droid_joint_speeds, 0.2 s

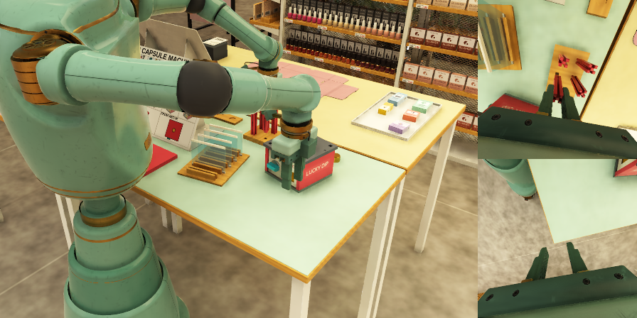R joints 99 24 -114 85 -106 81 -108, 507 -130 223, 0 0 -100, 61 80 0, 37. L joints 84 63 -110 85 107 -72 8, 448 435 128, 0 0 -100, 58 82 0, 16. Torso joints 415. Base. Camera 437 -1048 831, -5 85 -52, 100 5 0

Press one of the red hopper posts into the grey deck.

[0.00, 0.00, 0.00, 0.01, 0.00, 0.00, 0.00, 0.67, 0.00, 0.00, 0.00, 0.00, 0.00, 0.00, 0.00, 1.00, 0.000, 0.000, 0.000, 0.00]
